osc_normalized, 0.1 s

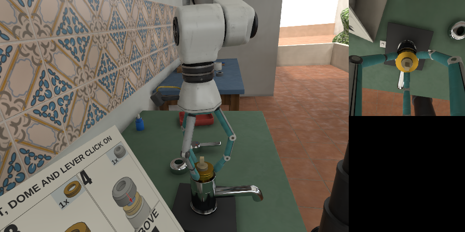R 496 33 122, 0 0 -100, -65 -76 0, 45, tips 0 -29 198, 25 14 199, -26 15 199. Base. Camera 596 433 426, -11 -92 -39, -98 15 -8

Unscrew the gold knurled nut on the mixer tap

[0.000, 0.000, 0.000, -0.001, 0.005, -0.013, 0.65, 0.000, -0.025, 0.006, 0.040, 0.026, 0.012, -0.033, 0.016, 0.015, 0.000, 0.000, 0.000]
